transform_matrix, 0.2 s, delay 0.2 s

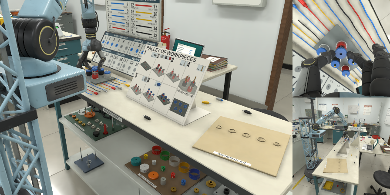R 619 441 91, 1 -1 -100, -64 77 -1, 34, tips 0 -31 176, 30 100 174, 0 27 178, -30 100 175. Base. Camera -310 -841 566, 68 62 -41, 67 -74 -1
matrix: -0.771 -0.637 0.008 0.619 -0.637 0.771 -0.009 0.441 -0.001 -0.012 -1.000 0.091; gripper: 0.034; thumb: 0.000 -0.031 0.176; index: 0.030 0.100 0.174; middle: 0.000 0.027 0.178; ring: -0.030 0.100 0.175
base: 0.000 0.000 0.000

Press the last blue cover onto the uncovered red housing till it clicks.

matrix: -0.771 -0.637 -0.006 0.617 -0.637 0.771 0.008 0.441 0.000 0.010 -1.000 0.089; gripper: 0.020; thumb: 0.000 -0.025 0.174; index: 0.030 0.100 0.175; middle: 0.000 0.019 0.176; ring: -0.030 0.099 0.175
